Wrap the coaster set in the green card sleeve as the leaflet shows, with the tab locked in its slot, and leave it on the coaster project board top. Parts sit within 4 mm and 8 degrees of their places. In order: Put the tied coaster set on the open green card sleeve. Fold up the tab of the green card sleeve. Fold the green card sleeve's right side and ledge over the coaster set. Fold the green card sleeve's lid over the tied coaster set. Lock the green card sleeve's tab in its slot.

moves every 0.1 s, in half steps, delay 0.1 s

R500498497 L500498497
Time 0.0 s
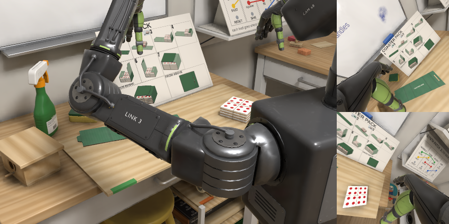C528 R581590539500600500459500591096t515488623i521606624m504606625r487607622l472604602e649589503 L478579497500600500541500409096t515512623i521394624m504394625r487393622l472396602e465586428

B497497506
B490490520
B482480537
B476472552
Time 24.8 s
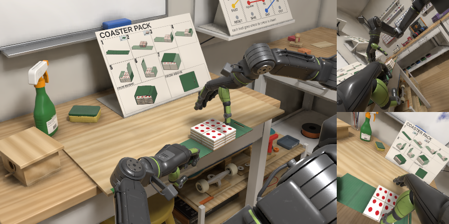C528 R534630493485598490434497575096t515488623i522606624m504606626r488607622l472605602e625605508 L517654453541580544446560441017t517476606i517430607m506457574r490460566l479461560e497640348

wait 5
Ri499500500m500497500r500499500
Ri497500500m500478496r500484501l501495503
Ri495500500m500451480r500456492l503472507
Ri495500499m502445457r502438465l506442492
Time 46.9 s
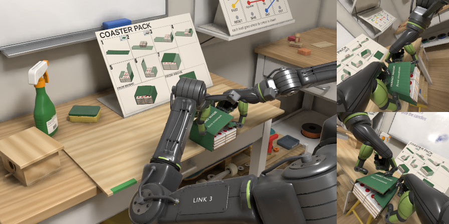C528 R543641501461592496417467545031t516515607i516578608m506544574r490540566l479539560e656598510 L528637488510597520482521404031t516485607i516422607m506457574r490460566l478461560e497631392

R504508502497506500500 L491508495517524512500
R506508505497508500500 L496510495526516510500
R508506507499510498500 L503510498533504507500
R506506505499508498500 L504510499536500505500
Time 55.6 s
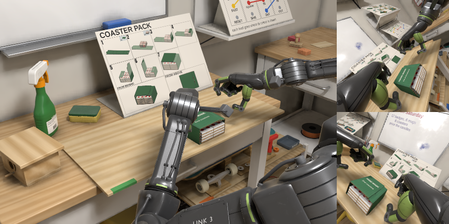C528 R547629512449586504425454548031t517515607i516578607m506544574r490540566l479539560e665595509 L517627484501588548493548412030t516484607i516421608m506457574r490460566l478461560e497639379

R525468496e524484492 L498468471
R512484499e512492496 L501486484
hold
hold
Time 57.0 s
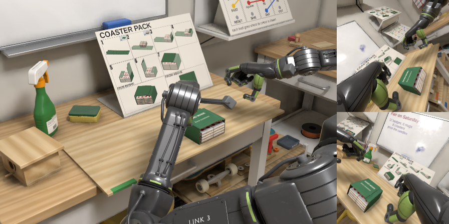C528 R552622511449586504425454548031t516515607i516578607m506544574r490540566l479539560e671591507 L517620477501588548493548412030t516484607i516421608m506457574r490460566l478461560e493634376

done
